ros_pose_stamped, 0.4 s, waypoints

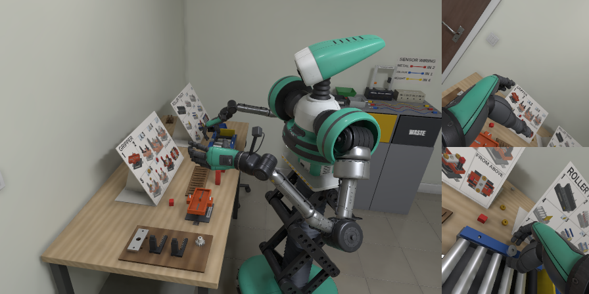R 282 -546 924, 0 0 -100, 85 -52 0, 34, tips 15 22 125, 24 71 125, 6 71 125, -10 40 66, -21 39 60. L 460 78 1226, 9 -99 -10, -100 -9 -2, 96, tips 15 12 123, 21 -106 124, 4 -106 125, -13 -107 122, -28 -104 102. Base. Camera 683 946 1686, -26 -85 -47, -96 28 3
right_pose: {position: {x: 0.2821, y: -0.5455, z: 0.9238}, orientation: {x: -0.873, y: -0.489, z: 0.001, w: 0.001}}
right_gripper: {position: 0.0344}
right_thumb: {thumb_x: 0.0153, thumb_y: 0.0218, thumb_z: 0.1246}
right_index: {index_x: 0.0236, index_y: 0.0711, index_z: 0.1253}
right_middle: {middle_x: 0.0062, middle_y: 0.0713, middle_z: 0.1252}
right_ring: {ring_x: -0.0099, ring_y: 0.0404, ring_z: 0.0657}
right_little: {little_x: -0.0213, little_y: 0.0393, little_z: 0.0596}
left_pose: {position: {x: 0.4605, y: 0.0779, z: 1.2258}, orientation: {x: 0.542, y: -0.508, z: 0.499, w: 0.446}}
left_gripper: {position: 0.0960}
left_thumb: {thumb_x: 0.0150, thumb_y: 0.0120, thumb_z: 0.1231}
left_index: {index_x: 0.0211, index_y: -0.1056, index_z: 0.1242}
left_middle: {middle_x: 0.0040, middle_y: -0.1062, middle_z: 0.1253}
left_ring: {ring_x: -0.0126, ring_y: -0.1069, ring_z: 0.1215}
left_little: {little_x: -0.0281, little_y: -0.1044, little_z: 0.1022}
base: {forward: 0.0000, left: 0.0000, turn_left: 0.000}

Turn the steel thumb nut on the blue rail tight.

right_pose: {position: {x: 0.2810, y: -0.5445, z: 0.9233}, orientation: {x: -0.873, y: -0.488, z: 0.001, w: 0.002}}
right_gripper: {position: 0.0088}
right_thumb: {thumb_x: 0.0153, thumb_y: 0.0359, thumb_z: 0.1247}
right_index: {index_x: 0.0236, index_y: 0.0577, index_z: 0.1253}
right_middle: {middle_x: 0.0062, middle_y: 0.0580, middle_z: 0.1253}
right_ring: {ring_x: -0.0100, ring_y: 0.0404, ring_z: 0.0659}
right_little: {little_x: -0.0211, little_y: 0.0395, little_z: 0.0601}
left_pose: {position: {x: 0.4601, y: 0.0775, z: 1.2260}, orientation: {x: 0.542, y: -0.508, z: 0.500, w: 0.445}}
base: {forward: 0.0001, left: 0.0000, turn_left: 0.001}
